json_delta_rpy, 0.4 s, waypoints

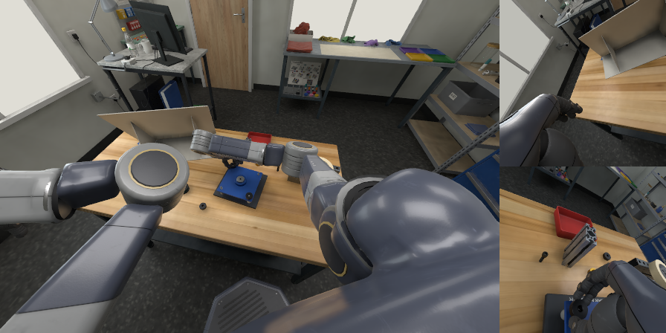R 569 -220 867, 0 -1 -100, 22 -98 1, 20, tips 15 28 124, 24 62 125, 6 63 125, -10 40 60, -21 40 54. L 467 275 1120, 0 0 -100, -100 -1 0, 96, tips 15 12 123, 21 -106 124, 4 -106 125, -13 -107 122, -28 -104 102. Base. Head -30 50. Camera 102 -38 1438, 56 -32 -76, -50 -87 0

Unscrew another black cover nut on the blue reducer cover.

{"right": {"position": {"x": 0.8, "y": 0.0, "z": -0.4}, "rotation": {"roll": 0.1, "pitch": 0.2, "yaw": 50.8}, "grip": 0.06, "thumb": {"thumb_x": 1.3, "thumb_y": 17.6, "thumb_z": -4.8}, "index": {"index_x": -1.8, "index_y": -7.7, "index_z": -2.5}, "middle": {"middle_x": 0.0, "middle_y": -7.6, "middle_z": -2.9}, "ring": {"ring_x": 0.0, "ring_y": 1.0, "ring_z": -2.4}, "little": {"little_x": 0.1, "little_y": 0.2, "little_z": -2.4}}, "left": {"position": {"x": 0.0, "y": -0.3, "z": -0.3}, "rotation": {"roll": 0.1, "pitch": 0.0, "yaw": 0.0}}, "base": {"forward": 0.0, "left": -0.1, "turn_left": 0.0}}
